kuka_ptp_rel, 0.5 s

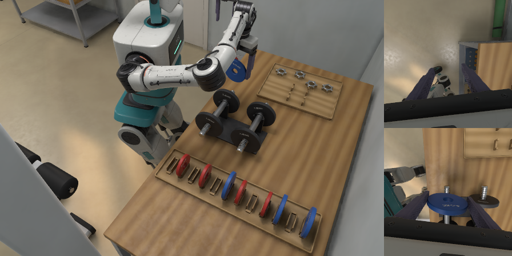R joints 109 13 -83 92 110 -101 17, 396 -2 212, 0 0 -100, 91 -42 0, 103. L joints 107 103 -81 119 -81 113 -82, 270 481 158, 0 0 -100, 98 -17 0, 75. Torso joints 330. Base. Camera 470 -989 988, -17 63 -76, 97 25 -1

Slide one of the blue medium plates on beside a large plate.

R: PTP_REL {A1 -4.97, A2 -5.04, A3 -3.26, A4 -1.92, A5 -5.21, A6 4.72, A7 -6.08}
R: GRIP(92.6)
L: PTP_REL {A1 -0.03, A2 0.00, A3 -0.05, A4 0.02, A5 -0.03, A6 -0.07, A7 0.00}
